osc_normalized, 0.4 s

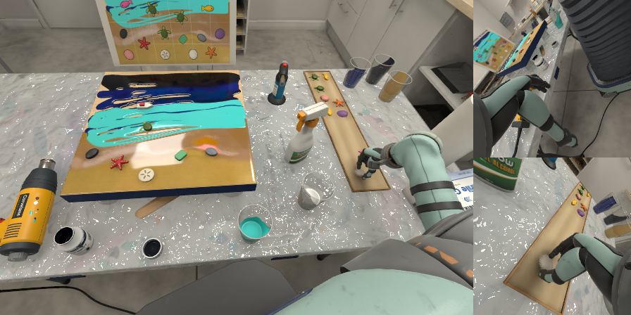R 269 -557 24, -19 9 -98, 88 -42 -21, 16, tips 13 20 104, 13 61 105, 5 37 59. L 270 518 101, -7 -3 -100, -41 91 0, 81, tips 13 16 100, 18 -95 101, 3 -95 102. Base. Head -25 50. Camera 117 -32 611, 49 -27 -83, -42 -91 5

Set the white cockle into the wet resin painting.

[-0.100, 0.041, -0.001, 0.001, -0.005, 0.069, 0.97, 0.000, 0.000, 0.000, 0.000, 0.000, 0.000, 0.000, 0.000, 0.000, 0.000, 0.000, 0.000, 0.000, 0.000, 0.000, -1.00, 0.000, 0.000, 0.000, 0.000, 0.000, 0.000, 0.000, 0.000, 0.000, 0.000, 0.000, 0.000, 0.000, 0.000]
